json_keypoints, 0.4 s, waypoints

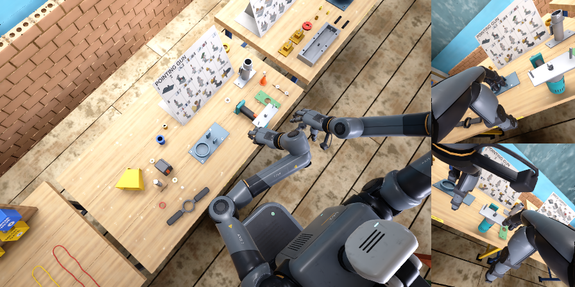R 392 -319 257, 0 0 -100, 100 0 0, 96, tips 17 -13 122, 29 106 124, 6 107 125, -18 107 121. L 469 -163 223, 0 0 -100, -94 -33 0, 74, tips 17 -1 124, 28 -92 124, 6 -92 125, -13 -40 67. Base. Camera 335 212 1302, 22 -19 -96, -64 -77 0
{"right": {"points": [392.5, -319.1, 376.8, 334.4, -319.1, 256.8, 450.4, -319.1, 256.7], "thumb": [16.8, -12.7, 121.9], "index": [29.1, 105.9, 123.5], "middle": [5.6, 107.0, 124.6], "ring": [-18.0, 106.8, 121.1]}, "left": {"points": [468.9, -163.4, 343.4, 424.6, -178.6, 223.2, 513.7, -147.3, 223.6], "thumb": [16.9, -1.3, 123.8], "index": [27.7, -92.4, 124.4], "middle": [5.6, -92.2, 124.6], "ring": [-13.1, -40.4, 66.9]}, "base": [0.0, 0.0, 0.000]}

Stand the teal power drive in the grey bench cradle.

{"right": {"points": [392.3, -318.6, 377.3, 334.3, -318.6, 257.3, 450.3, -318.6, 257.3]}, "left": {"points": [458.4, -182.3, 339.2, 413.9, -199.4, 219.4, 502.3, -165.8, 219.1], "thumb": [17.0, -1.0, 123.7], "index": [28.1, -92.5, 124.8], "middle": [5.6, -92.4, 124.6], "ring": [-12.9, -40.6, 66.9]}}
